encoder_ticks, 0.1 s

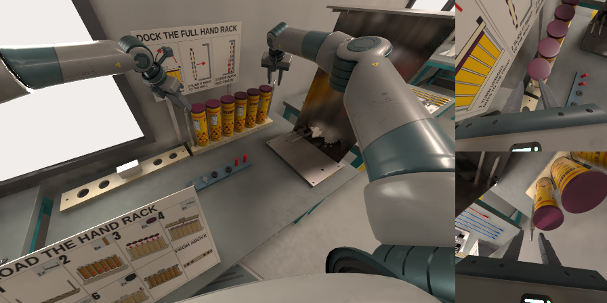R joints 104 27 -112 43 -97 69 -123, 906 -440 276, 41 -33 -85, 62 79 0, 40. L joints 105 27 -100 90 -88 59 24, 749 46 275, 38 -32 -87, -65 -76 0, 39. Torso joints 700. Base. Camera 135 -17 624, 66 -14 -73, -21 -98 0
3228,2350,772,2534,949,2838,646,40,3245,2360,906,3068,1044,2718,2322,39,700,0,0,2048

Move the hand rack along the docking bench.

3229,2352,769,2543,944,2836,660,0,3245,2359,906,3067,1044,2718,2321,0,700,0,0,2048
